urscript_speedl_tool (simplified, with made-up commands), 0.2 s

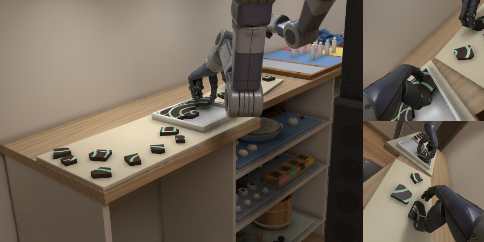R 191 485 1821, -1 100 -1, -74 -2 -68, 64, tips 15 8 124, 23 86 126, 6 87 126, -10 40 66, -22 39 59. L 61 481 1558, -1 100 1, 70 2 -72, 39, tips 17 -18 124, 24 -71 125, 7 -74 126, -10 -42 56, -22 -41 51. Base. Camera 532, -1 34 94, 100 4 0

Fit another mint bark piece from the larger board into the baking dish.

right: speedl(in_tool([0.000, 0.000, 0.000, 0.00, 0.00, 0.00]), a=5)
right: rq_move(85)
right: set_thumb([0.000, 0.000, 0.000])
right: set_index([0.000, 0.000, 0.000])
right: set_middle([0.000, 0.000, 0.000])
right: set_ring([0.000, 0.000, 0.000])
right: set_little([0.000, 0.000, 0.000])
left: speedl(in_tool([0.003, 0.000, 0.013, 0.00, 0.00, 0.00]), a=5)
left: rq_move(191)
left: set_thumb([0.000, 0.000, 0.000])
left: set_index([0.000, 0.000, 0.000])
left: set_middle([0.001, 0.003, -0.005])
left: set_ring([0.000, 0.000, 0.000])
left: set_little([0.000, 0.000, 0.000])
set_base([0.000, 0.000, 0.00])
